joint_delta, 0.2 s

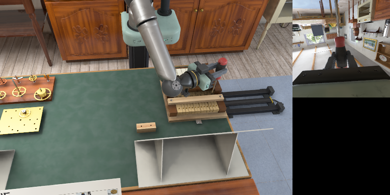R joints 13 57 28 79 62 88 50, 578 252 239, -35 94 0, -94 -35 0, 32. Torso joints 495. Base. Camera 1243 -138 891, -64 10 -76, 12 99 2

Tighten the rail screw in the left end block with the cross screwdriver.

R452549503402460558546468 B500500500
